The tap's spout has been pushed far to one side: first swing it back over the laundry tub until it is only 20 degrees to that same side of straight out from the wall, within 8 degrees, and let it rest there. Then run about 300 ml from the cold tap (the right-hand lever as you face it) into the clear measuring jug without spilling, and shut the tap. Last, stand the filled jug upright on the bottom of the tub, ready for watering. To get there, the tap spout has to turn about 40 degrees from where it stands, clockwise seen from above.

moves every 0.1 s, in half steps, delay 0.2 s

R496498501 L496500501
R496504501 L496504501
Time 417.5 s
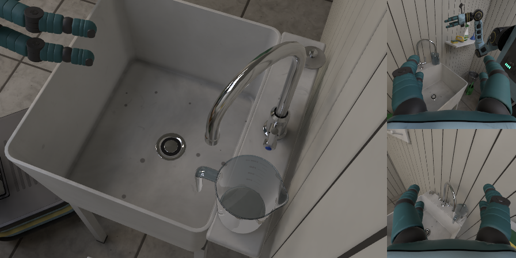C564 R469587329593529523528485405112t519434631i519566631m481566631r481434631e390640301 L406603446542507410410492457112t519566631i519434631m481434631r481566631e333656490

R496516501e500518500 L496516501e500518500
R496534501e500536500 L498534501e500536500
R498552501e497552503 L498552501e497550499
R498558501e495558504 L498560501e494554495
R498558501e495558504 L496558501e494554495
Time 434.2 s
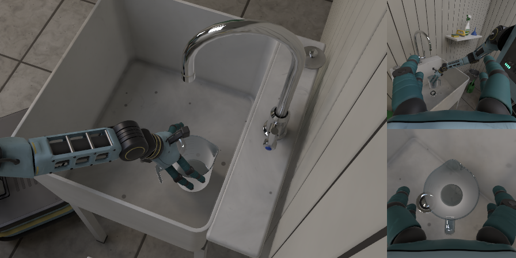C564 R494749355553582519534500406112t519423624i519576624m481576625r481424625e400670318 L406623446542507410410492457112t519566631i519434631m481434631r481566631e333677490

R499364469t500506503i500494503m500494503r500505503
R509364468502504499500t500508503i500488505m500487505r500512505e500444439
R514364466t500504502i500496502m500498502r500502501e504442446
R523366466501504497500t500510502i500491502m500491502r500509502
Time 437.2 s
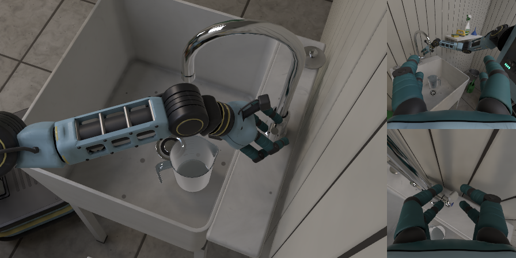C564 R539688339575565512516500401027t519479631i519522631m481522631r481478631e422652318 L406623446542507410410492457112t519566631i519434631m481434631r481566631e333677490

Rt500505500i500495500m500495500r500505500
Rt500505500i500495500m500495500r500505500
Rt500505500i500495500m500495500r500505500
Rt500505500i500495500m500495500r500505500
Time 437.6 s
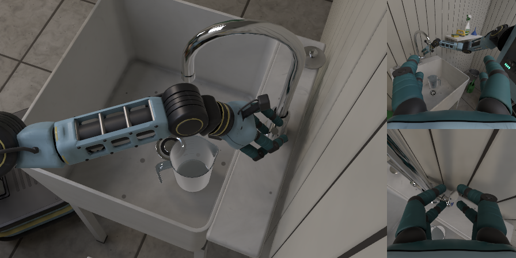C564 R539688339575565512516500401016t519485631i519516631m481516631r481484631e422652318 L406623446542507410410492457112t519566631i519434631m481434631r481566631e333677490

Rt500505500i500495500m500495500r500505500
Rt500505500i500495500m500495500r500505500
Rt500505500i500495500m500495500r500505500
Rt500505500i500495500m500495500r500505500
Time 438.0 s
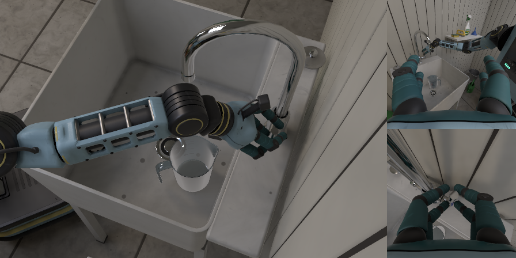C564 R539688339575565512516500401004t519491631i519511631m481511631r481489631e422652318 L406623446542507410410492457112t519566631i519434631m481434631r481566631e333677490

Ri500495500m500495500r500505500
R496498501t500502499i500496498m500495498r500505498
R490498503t500508495i500486492m500486492r500514492
R485500507t500515491i500476485m500477485r500524485
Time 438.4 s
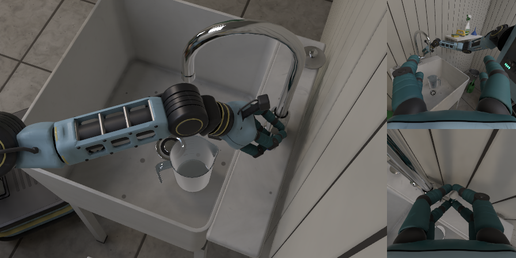C564 R538688339575565512516500401000t519494631i519508632m481508632r481493632e422652318 L406623446542507410410492457112t519566631i519434631m481434631r481566631e333677490

R474502510t500518488i500471480m500473481r500528481e483514493
R463504516t500516490
R454510519i500472482m500473482
R450514520
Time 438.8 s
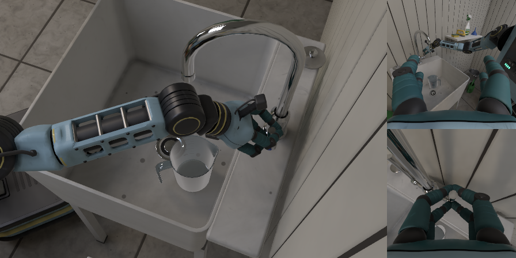C564 R536688340575565512516500401000t519499628i519506630m481505630r481495630e419654316 L406623446542507410410492457112t519566631i519434631m481434631r481566631e333677490

R454518519
R462520514
R474516510i500471481
R485510505
